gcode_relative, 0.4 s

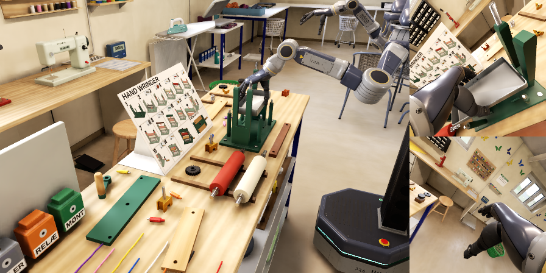R 490 -359 312, 42 0 -91, 91 1 42, 96, tips 15 -12 123, 21 106 124, 4 106 125, -13 107 122, -28 104 102. L 576 452 147, -2 3 -100, -100 1 2, 79, tips 15 0 124, 21 -94 125, 4 -94 126, -12 -94 122, -27 -92 108. Base. Camera 279 1596 600, 36 -81 -47, -91 -41 0

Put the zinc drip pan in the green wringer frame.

T1 G91 G1 X-0.6 Y0.0 Z0.3
T2 G91 G1 X7.2 Y-1.2 Z-73.1 A-0.7 B2.4 C-0.2 S64.1
T2 M100 (thumb) 0.8 0.8 1.0
T2 M100 (middle) -1.2 0.7 -0.6
